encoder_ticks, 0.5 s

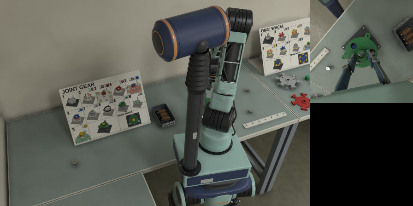R joints 34 18 21 133 -14 30 13, 364 -88 137, 1 -1 -100, 26 97 0, 39. Torso joints 396. Base. Camera -778 364 1224, 73 -10 -67, -16 -99 -2
2431,2257,2286,3562,1894,2388,2197,39,396,0,0,2048

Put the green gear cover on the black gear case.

2428,2269,2280,3560,1887,2379,2200,28,396,0,0,2048
